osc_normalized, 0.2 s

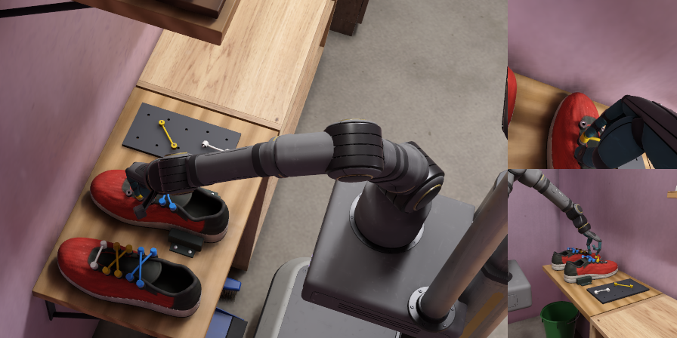R 524 123 102, -5 4 -100, 82 -57 -7, 8, tips 13 25 104, 13 54 105, 5 37 62. Base. Camera 217 901 1515, 7 -54 -84, -95 -30 11

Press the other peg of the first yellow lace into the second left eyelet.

[0.000, -0.008, -0.019, 0.000, 0.000, 0.000, 0.81, 0.000, 0.000, 0.000, 0.000, 0.000, 0.000, 0.000, 0.000, 0.000, 0.000, 0.000, 0.000]
